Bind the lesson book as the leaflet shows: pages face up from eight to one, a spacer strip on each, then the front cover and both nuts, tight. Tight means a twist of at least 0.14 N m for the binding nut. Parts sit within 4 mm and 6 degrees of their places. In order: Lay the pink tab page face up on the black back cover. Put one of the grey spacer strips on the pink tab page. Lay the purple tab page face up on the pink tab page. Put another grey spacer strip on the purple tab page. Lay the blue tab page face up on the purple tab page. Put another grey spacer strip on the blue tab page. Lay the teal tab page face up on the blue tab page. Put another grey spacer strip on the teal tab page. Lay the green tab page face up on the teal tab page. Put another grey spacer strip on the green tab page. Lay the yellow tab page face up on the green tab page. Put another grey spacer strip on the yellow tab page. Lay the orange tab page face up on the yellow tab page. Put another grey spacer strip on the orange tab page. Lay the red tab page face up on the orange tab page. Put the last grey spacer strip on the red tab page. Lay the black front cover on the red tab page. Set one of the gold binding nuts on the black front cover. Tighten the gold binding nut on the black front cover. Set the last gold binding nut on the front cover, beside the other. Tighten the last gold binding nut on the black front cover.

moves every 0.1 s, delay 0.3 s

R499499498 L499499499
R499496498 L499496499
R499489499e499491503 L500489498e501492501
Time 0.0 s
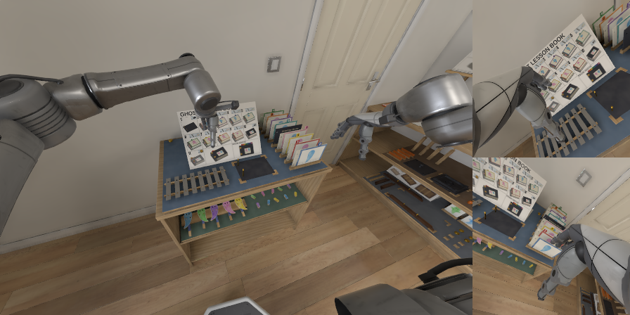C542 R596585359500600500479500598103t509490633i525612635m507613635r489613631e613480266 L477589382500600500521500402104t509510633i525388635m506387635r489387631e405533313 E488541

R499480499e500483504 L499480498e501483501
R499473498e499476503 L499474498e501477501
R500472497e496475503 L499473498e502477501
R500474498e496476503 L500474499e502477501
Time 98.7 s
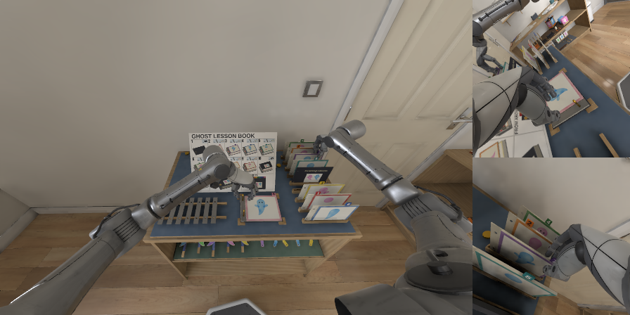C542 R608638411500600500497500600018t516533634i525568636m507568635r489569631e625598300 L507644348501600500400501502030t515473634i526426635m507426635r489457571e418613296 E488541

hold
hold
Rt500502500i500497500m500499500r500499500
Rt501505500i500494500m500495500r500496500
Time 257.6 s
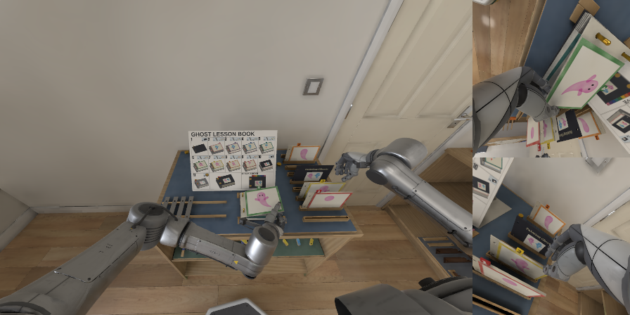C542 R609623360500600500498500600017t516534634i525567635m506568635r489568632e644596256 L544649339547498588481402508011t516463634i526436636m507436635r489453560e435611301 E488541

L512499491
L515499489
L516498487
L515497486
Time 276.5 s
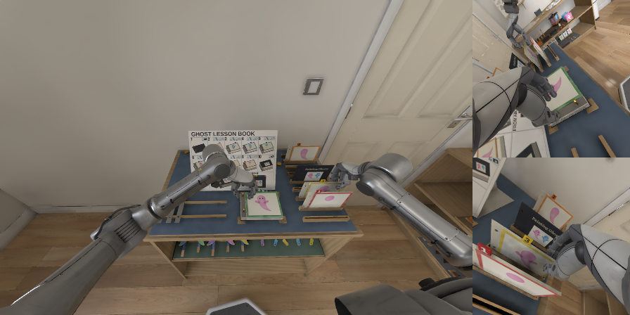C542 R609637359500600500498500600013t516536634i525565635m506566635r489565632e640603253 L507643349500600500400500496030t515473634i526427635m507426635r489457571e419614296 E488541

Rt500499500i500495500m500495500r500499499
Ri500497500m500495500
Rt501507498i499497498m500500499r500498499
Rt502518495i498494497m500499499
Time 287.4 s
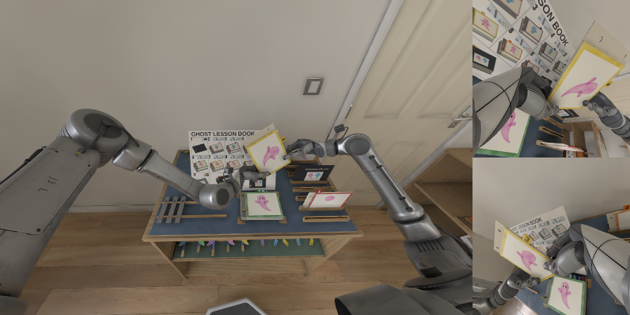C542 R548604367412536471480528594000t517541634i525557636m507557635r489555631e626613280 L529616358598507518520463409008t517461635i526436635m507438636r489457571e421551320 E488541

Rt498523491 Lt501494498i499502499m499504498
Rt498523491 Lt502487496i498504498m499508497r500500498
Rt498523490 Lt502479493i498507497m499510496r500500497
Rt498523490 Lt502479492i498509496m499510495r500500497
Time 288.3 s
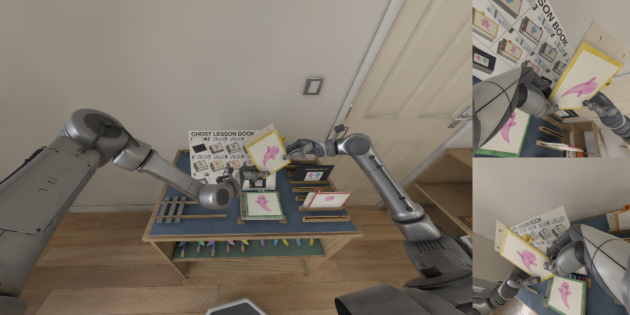C542 R548604367412536471480529594000t517541634i525557636m507557635r489555631e626613280 L529616358598507518520463409000t517457635i525441635m507442636r489456568e421551320 E488541

Rt500499500i500501500m500501500r500502500 Lt502480493r500499497
Rt500497500i500502500m500503500r500504500 Lt501480493
Rt499493500i500510500m500508500r500509500 Lt501480492r500499498
Rt499491500i500511499m500511500r500512501 Lt501480492
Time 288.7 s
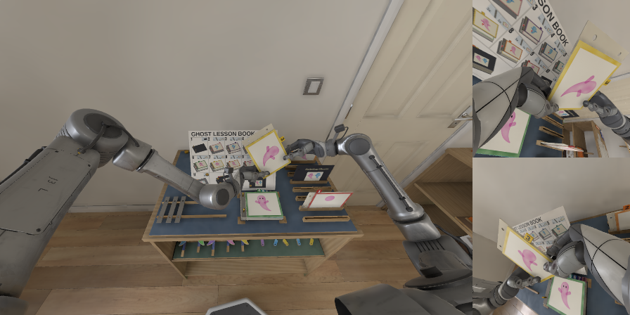C542 R548604367412536471480529594003t517539634i525560636m507558635r489556631e626613280 L529616358598507518520463409000t517457635i525441635m507442636r489456564e421551320 E488541

Rt499494500i500508499r500510501 Lt501480492r500499499
Rt500498500i500503500 Lt501481492r500499499
Lt501481492
Rr500501500 Lt501481493
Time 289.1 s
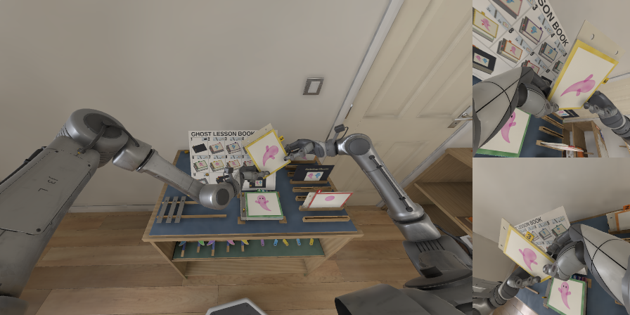C542 R548604367412536471480528594018t516533634i525568636m507566635r489565631e626613280 L529616358598507518520463409000t517457635i525440635m507442636r489455561e421551320 E488541

Ri500499500 Lt501481492
Lt501481492
Lt501481492
Lt501481493
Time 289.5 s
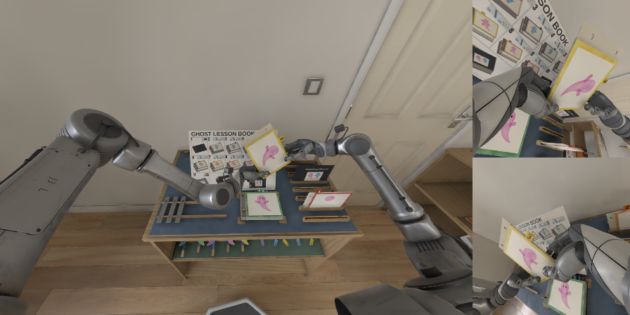C542 R548604367412536471480528594024t515531634i525571636m507570635r489571632e626613280 L529616358598507518520463409000t517457635i525440635m507442636r489454560e421551320 E488541

Lt501481493
R502497500 L496501498t500481493
R506496501 L493503497t500480493
R510494502 L493504496498499499500t500480493
R514493503 L495503495497498497500t500480493
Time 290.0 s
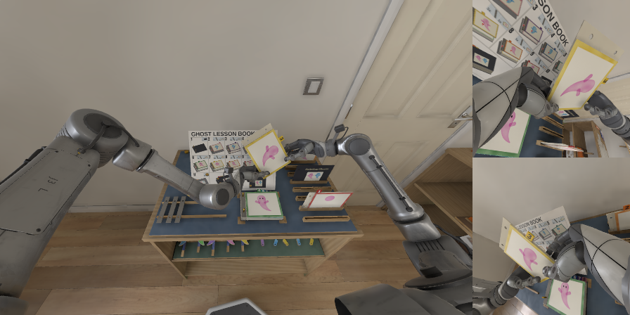C542 R548604367412536471480528594023t515531634i525570636m507570635r489571632e626613280 L529616358598507518520463409000t517457634i525441635m507443636r489454560e421551320 E488541

R517492505 L499502494495496496500t500481492
R520492507500500499500 L503502493494495495500t500481492
R523491511501500496500 L506502492493494494500t500481492
R525492517502500493500 L506501491492494493500t500481493
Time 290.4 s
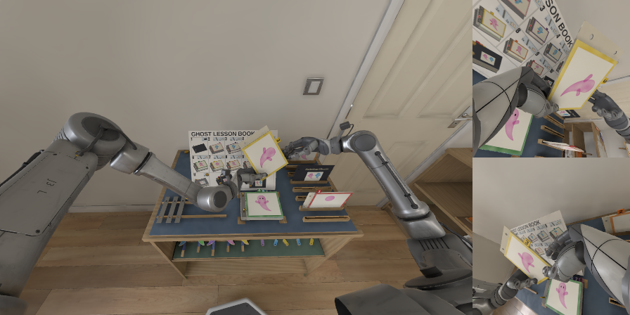C542 R553602369412536471480528594023t515531634i525570636m507570635r489571632e627611281 L527618357598506520521460411000t517457635i525441635m507442636r489454560e419552319 E488541

R523494522503500489500 L506501490491493492500t500481493
R521497525504500487500t500502500i500497500m500499500r500498500 L506502490490492491500t500481493
R521499527505500485500t500503499i500497499m499500500 L508503489489491490500t500481493
R522499528506500484500t501511497i499493498m499497499r500498500 L509503488488491490500t500481493
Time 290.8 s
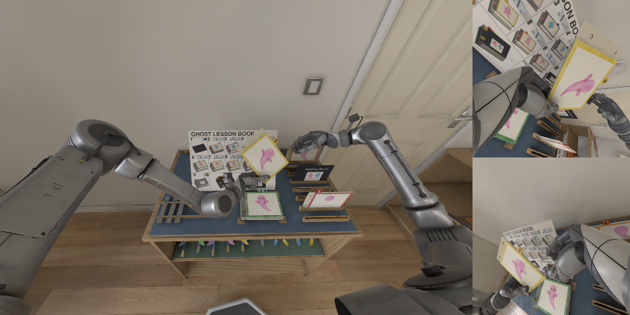C542 R563599375414542471482528594023t515531634i525570636m507570635r489571632e629606284 L529619354596500528524448418000t517457634i525441635m507443636r489454560e420557319 E488541

R522498528506500484500t500499500i500499500m500501500 L509502488488490490500t500481493
R521498528506500484500t500505499i500497500m500499500 L509502488489490491500t500481493
R521499529506500483500t501512496i499493498m500497499 L509502488489491490500t499481493m499509496
R521500529506500483500t501518494i499490496m500494498 L509503488488491490500t499481493
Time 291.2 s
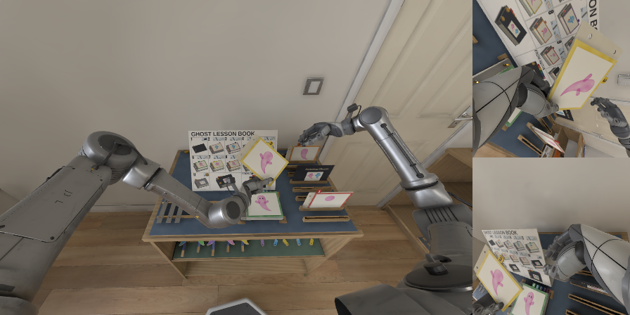C542 R572600387425561474487525596013t517537633i524565634m506568634r489569632e630597293 L532620351591493540525432431000t517457634i525441635m507443636r489454560e422564319 E488541

R521500529506500484500t498493502i500505501m500502501 L509502488488491490500t499481493
R521501529506500484500i501509503m500502502 L509501487488490490500t499481493
R520500529506500484500 L509501487488490490500t499481493
R520500529506500483500 L510501488489491490500t499481493
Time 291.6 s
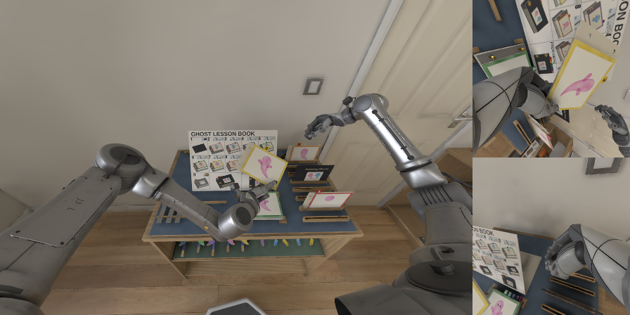C542 R582601399441578479491520598000t518547630i524559633m506565633r489569632e628588302 L536621347584489554523419447000t517458635i525440635m507443636r489454560e425572318 E488541

R520501528506500483500 L509501488489491490500t499481493
R519503526506500483500 L509502488488491490500t499481493
R518506523506500484500 L509502489488491491500t499481493
R516509518507500485500 L508503490489491491500t499481493
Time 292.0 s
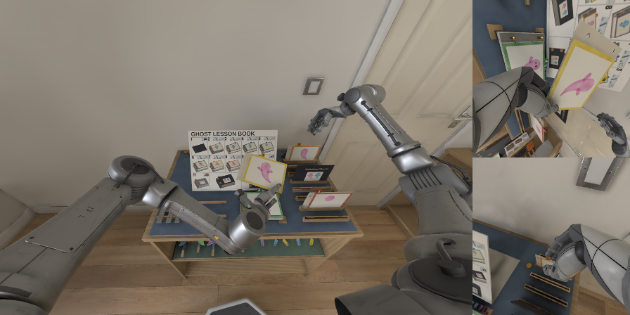C542 R592602412459590485494514599017t516534634i525568636m506568636r489569632e624581310 L539622343574487566517408464000t517458635i525440635m507443636r489454560e429581316 E488541

R515513512506500485500 L507506491490491491500t499481493
R513516506506500486500 L505509492491492492500t499481493
R510519502505500488500 L504512494492493493500t498481493
R508521499504500489500 L502514496492494494500t498481493
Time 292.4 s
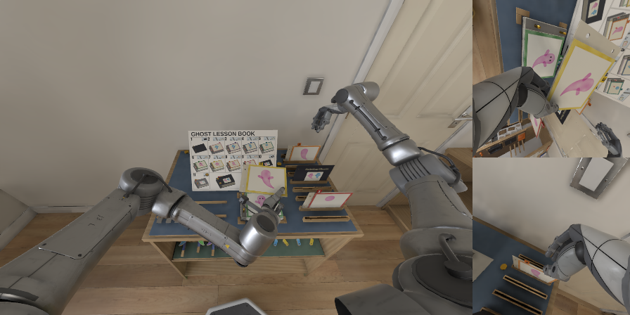C542 R601606422479597492496508600018t516534634i525568636m506568636r489569632e620578316 L542624340563490577507402482000t517458635i525440635m507443636r489454560e434589313 E488541

R506521499503500491500 L501516497493495494500t498481493
R504520499503500494500 L500517498494496495500t498481493
R502518498 L500515498495496496500t498481493
R500515498501500499500 L500511498496497497500t498481493
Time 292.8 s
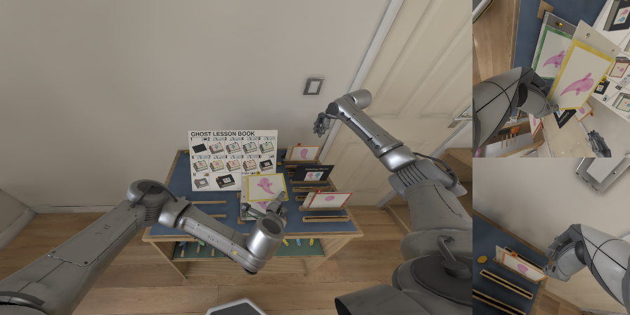C542 R606613424494600497497503600018t516534634i525568636m506568636r489569632e620581314 L543629339555494583500400493000t517458635i525440635m507443636r489454560e436597310 E488541

R500511498500500499500 L500508498497498498500t498481493
R500508498 L499505499498498498500t498481493
L499503499t498481493
Lt498481493
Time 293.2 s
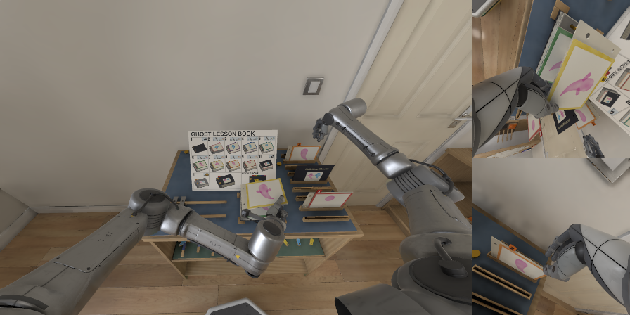C542 R608622424500600499497501600018t516534634i525568636m506568636r489569632e620585313 L544636339550497587493400501000t517458635i525440635m507443636r489454560e437603307 E488541

Lt498481493
Lt498481493
Lt497481493
Lt497481493
Lt497481493
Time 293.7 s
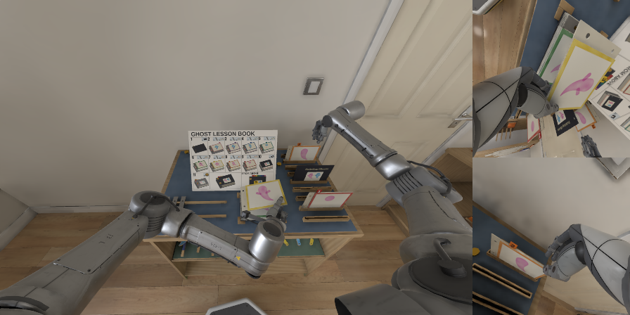C542 R608623424500600499497501600018t516534634i525568636m506568636r489569632e620586312 L544637339548498588492400502000t517458635i525440635m507443636r489454560e437604306 E488541

R498498499 Lt497481493
Lt497481493
Lt497481493
R499498498 Lt497481493
Lt497481493
L499500499t497481493
L498504499501501499500t497481493m499508496
L498507500t497481493
L498507500501501499500t497481493
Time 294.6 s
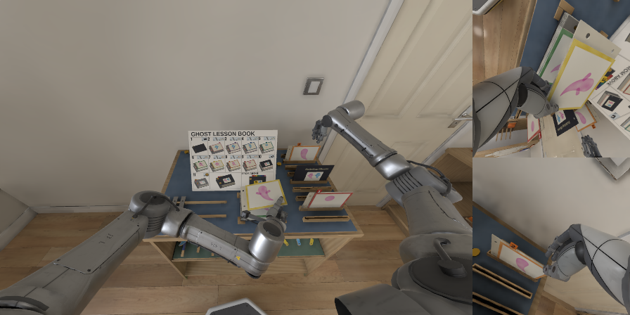C542 R608623424500600499497501600018t516534634i525568636m506568636r489569632e620586312 L544637339548498588492400502000t517458635i525440635m507443636r489454560e437604306 E488541

L498505499500501499500t496481493
L499503499t496481493
L499501499t496481493
Lt496481493
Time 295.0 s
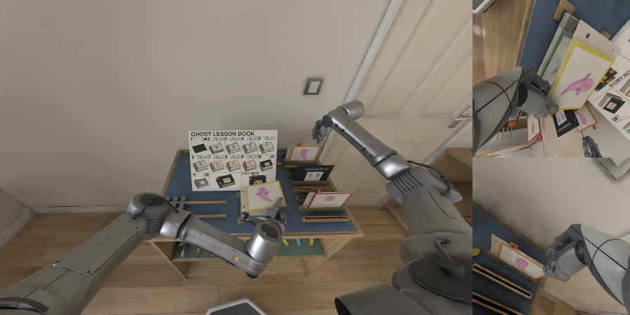C542 R608623424500600499497501600018t516534634i525568636m506568636r489569632e620586312 L543640339549496587491400501000t517458635i525440635m507443636r489454560e436605305 E488541

Lt496481493
Lt496481493
Lt496481493
L499500498t496481493
Lt496481493
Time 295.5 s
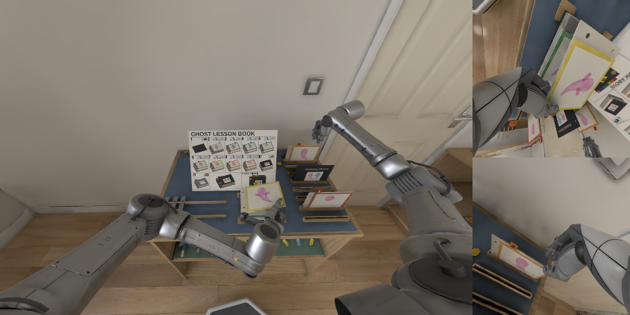C542 R608623424500600499497501600018t516534634i525568636m506568636r489569632e620586312 L543641339550496587490401502000t517458635i525440635m507443636r489454560e435606305 E488541

L499501499501499500500t495481493
L500502499t495481493
L500503499t495481493
L499503498t495481493
L499503499t495481493
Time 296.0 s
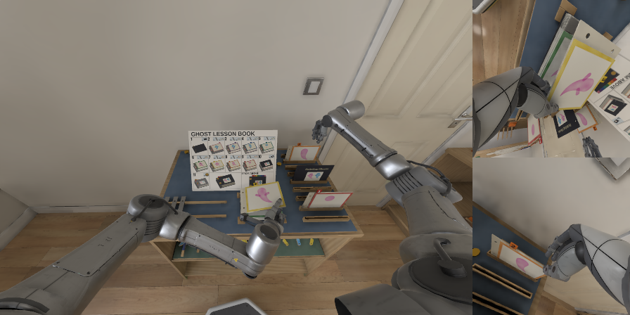C542 R608623424500600499497501600018t516534634i525568636m506568636r489569632e620586312 L543641339549496587490401501000t517458635i525440635m507443636r489454560e436606304 E488541

L499503499t495481493
L499503499t495481493
L499503499t495481493
L499503499t495481493
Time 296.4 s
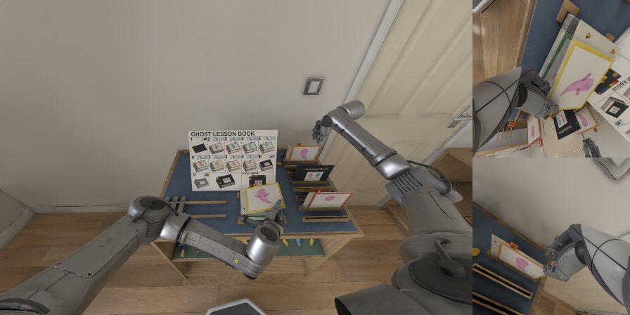C542 R608623424500600499497501600018t516534634i525568636m506568636r489569632e620586312 L543643339549496587490401501000t517458635i525440635m507443636r489454560e436607304 E488541

L499503498t495481493
L500502498t494481493
L500501499t494481493
Lt494481493
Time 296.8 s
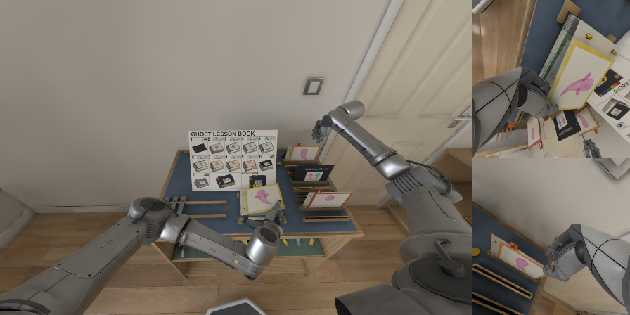C542 R608623424500600499497501600018t516534634i525568636m506568636r489569632e620586312 L543645339549496587490401501000t517458635i525440635m507443636r489454560e436608303 E488541

L499499499t494481493
Lt494481493
Lt497491497i499505498m500504498
Lt500500499i500501500m500501500
Lt500501500i500499500m500499500
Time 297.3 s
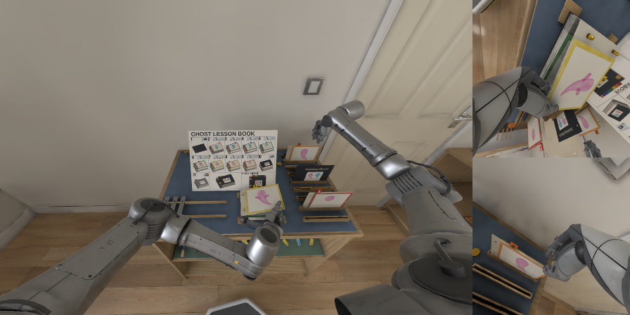C542 R608623424500600499497501600018t516534634i525568636m506568636r489569632e620586312 L543645339549496587490401501000t517458635i525440635m507443636r489454560e436609303 E488541

hold
Lt500499500i500499500m500499500
Lt500501500i500499500m500499500
Lt499505500i500495500m500494500r500500501
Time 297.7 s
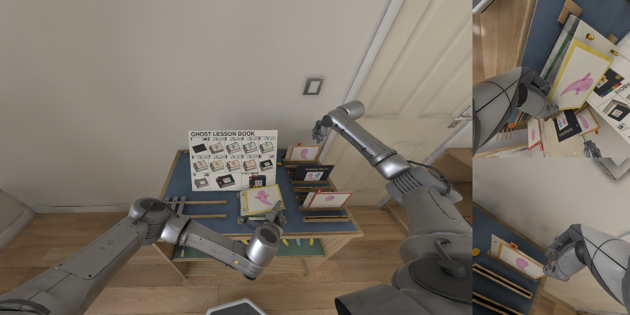C542 R608623424500600499497501600018t516534634i525568636m506568636r489569632e620586312 L543645339549496587490401501003t517460635i525439636m507442636r489454560e436608303 E488541

Lt499505499i500495499m500494499r500502505
Lt500502499m500496499r500501506
Li500499500r500501506
Lt500499500r500501506
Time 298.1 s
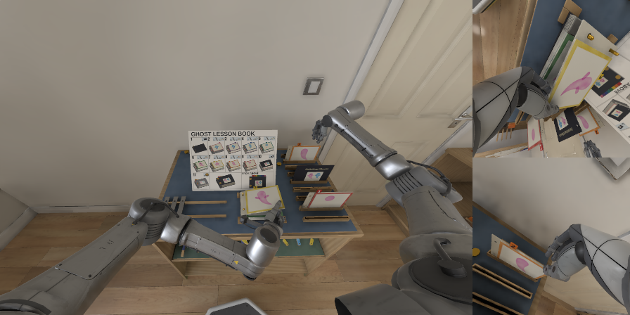C542 R608623424500600499497501600018t516534634i525568636m506568636r489569632e620586312 L543645339549496587490400501007t517461635i525436636m507439636r489454560e436608303 E488541

Li500501500m500501500
Lr500501503
Li500501500
hold
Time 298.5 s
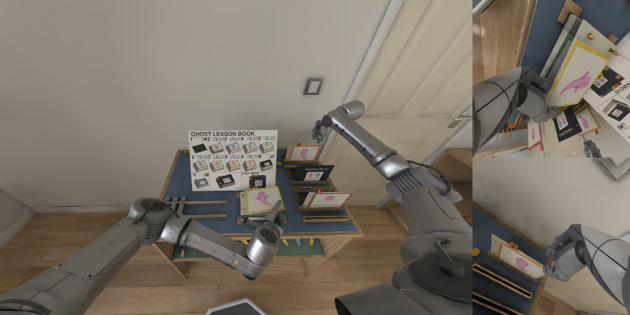C542 R608623424500600499497501600018t516534634i525568636m506568636r489569632e620586312 L543645339549496587490400501013t516463634i526432635m507435635r489456568e436608303 E488541

L501499498
L505499496
L509499493
L514499490
L516498488
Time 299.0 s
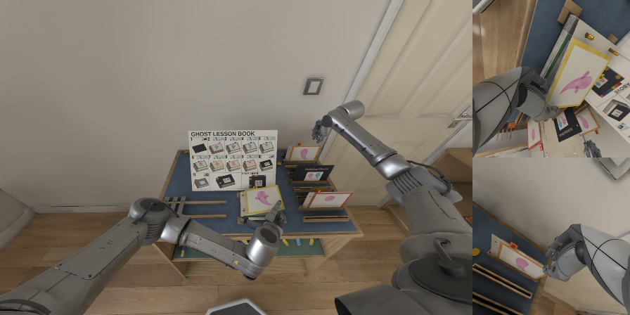C542 R608623424500600499497501600018t516534634i525568636m506568636r489569632e620586312 L543645339549496587490400501012t516463634i526433636m507436635r489457571e436609303 E488541

L516498486
L513497486
L510497488e510506495
L505498493
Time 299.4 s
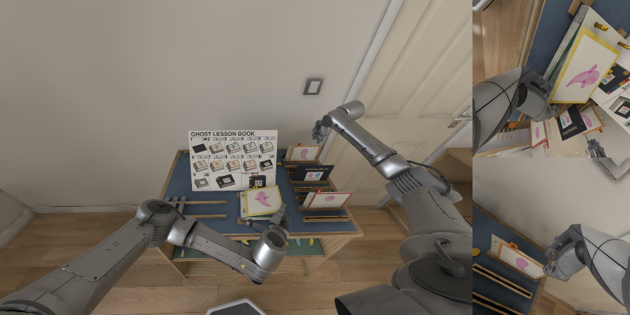C542 R608623424500600499497501600018t516534634i525568636m506568636r489569632e620586312 L548645336549496587490400501012t516463634i526433636m507436635r489457571e442610302 E488541

L502498496
Li500501500
L500499499i500502500
Li500502500
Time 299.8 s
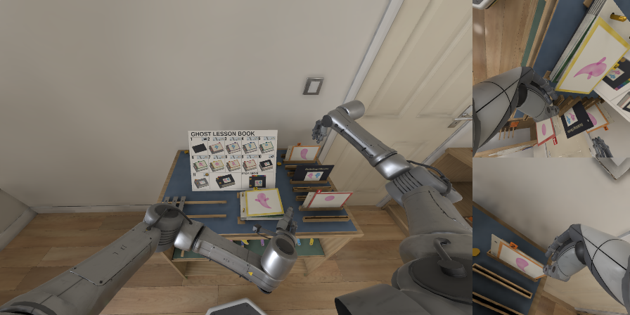C542 R608623424500600499497501600018t516534634i525568636m506568636r489569632e620586313 L553645332549496587490400501012t516463634i526433635m507436635r489457571e446612300 E488541

L499496499t500501500i500501500m500499500
L497489498
L494481497t500502500i500498500m500498500
L492473496499500500500
L486472497496497499500t500502500i500498500m500498500
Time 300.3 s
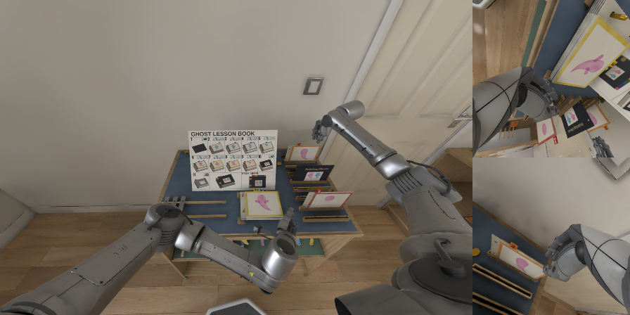C542 R608623424500600499497501600018t516534634i525568636m506568636r489569632e620586313 L553644331549496587490400501011t516463634i526435635m507436635r489457571e446612300 E488541

L479477499492493499500m500498500
L474485500489490499500t500502500i500498500m500497500
L473491501487488499500m500498500e489506495
L473495502487487499500t500502500i500498500m500498500
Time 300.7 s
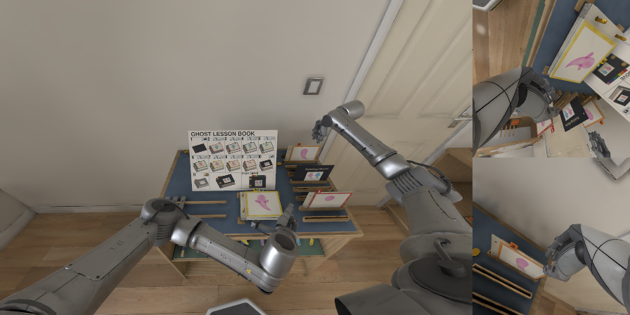C542 R608623424500600499497501600018t516534634i525568636m506568636r489569632e620586313 L550635330548498588490401503015t516465634i526433635m507434635r489457571e444609303 E488541

L473497503487487498500
L472497503487487498500t500502500i500498500m500498500
L472497503486486498500t500502500i500498500
L473496503487486497500t500503500i500497500m500498500
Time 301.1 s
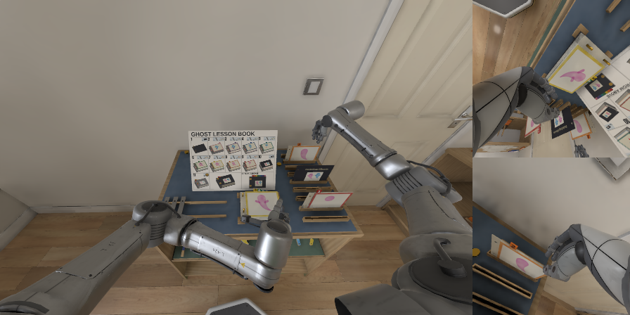C542 R608623424500600499497501600018t516534634i525568636m506568636r489569632e620586313 L539632331535513593487403519020t516467634i526431635m507431635r489457571e439610302 E488541

L473497503487486497500i500498500
L473498503487487497500t500502500i500498500m500498500
L472498504487487497500e485496502
L472498504488486496500e482488507
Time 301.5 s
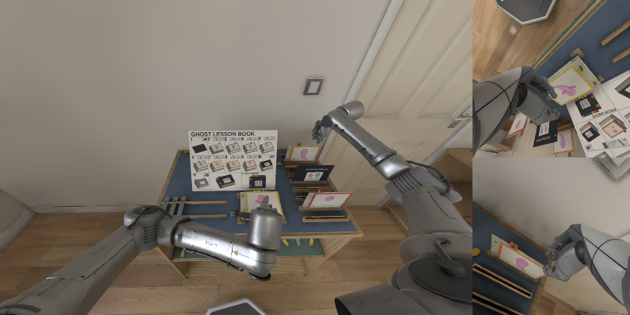C542 R608623424500600499497501600018t516534634i525568636m506568636r489569632e620586312 L527632333519530594479408534025t515470634i526429635m507429635r489457571e434613300 E488541

L472497504488486496500e480484509
L473498504488486496500e480488505
L472499504488487496500
L472499504488487495500
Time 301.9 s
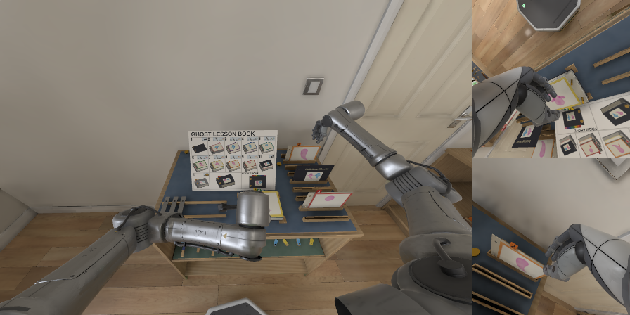C542 R608623424500600499497501600018t516534634i525568636m506568636r489569632e620586313 L515632335504546589467417545028t515472634i526427635m507427635r489457571e428612300 E488541

L472499504488487495500
L472499505489486495500
L471500505489486495500
L471500505489486495500e477494496
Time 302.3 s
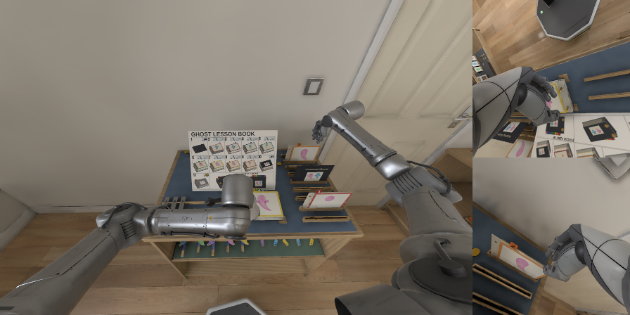C542 R608623424500600499497501600018t516534634i525568636m506568636r489569632e620586312 L503633336491561579453428551028t515472634i526427635m507427635r489457571e419610299 E488541

L470500505489486494500e474491497
L470500505489486494500
L470501505489486494500
L470501505490487493500
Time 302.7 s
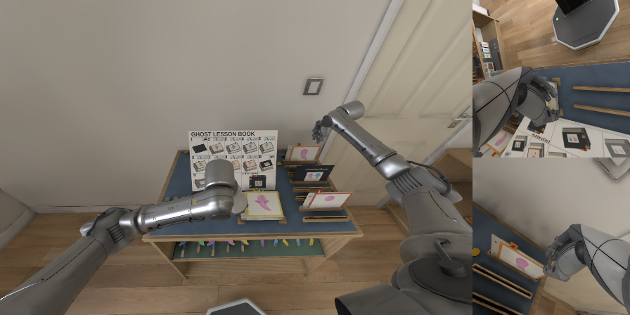C542 R608623424500600499497501600018t516534634i525568636m506568636r489569632e620586312 L492633337482574565438440551029t515472634i526427635m507427635r489457571e411610296 E488541

L470502505490487493500
L469503506490486493500
L469503506490486493500
L468503506491486493500
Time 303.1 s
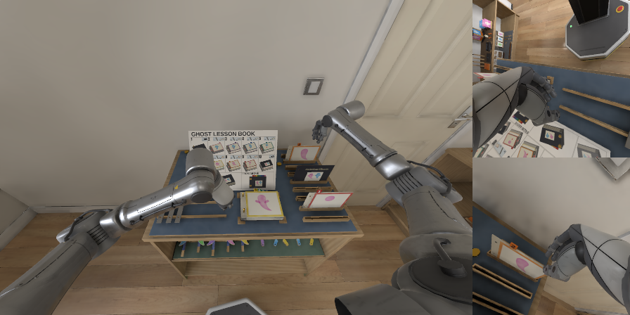C542 R608623424500600499497501600018t516534634i525568636m506568636r489569632e620586312 L479634339478584549424454545029t515472634i526427635m507427635r489457571e402610292 E488541

L468503505491486493500
L468503505491486492500
L468504505491487492500
L468504505491487492500e487504484
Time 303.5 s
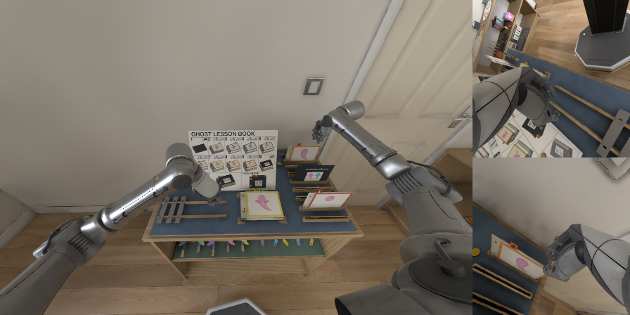C542 R608623424500600499497501600018t516534634i525568636m506568636r489569632e620586312 L467636341480592532412469535029t515472634i526427635m507427635r489457571e394611286 E488541

L467504505492487492500
L468504504492487492500
L469504504493488492500
L472507503494490493500
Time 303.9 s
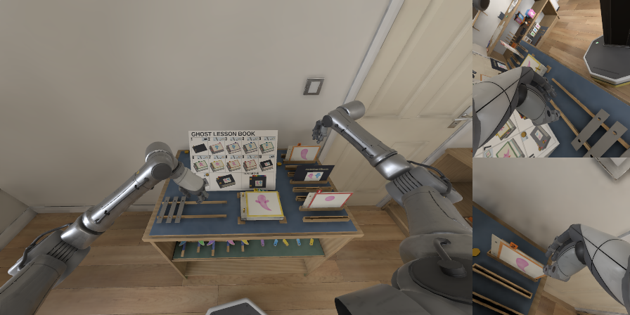C542 R608623424500600499497501600018t516534634i525568636m506568636r489569632e621586312 L454638343486598516403483520029t515472634i526427635m507427635r489457571e387612279 E488541

L475511503495491494500
L481516502495493495500
L488520501497495497500
L494521500
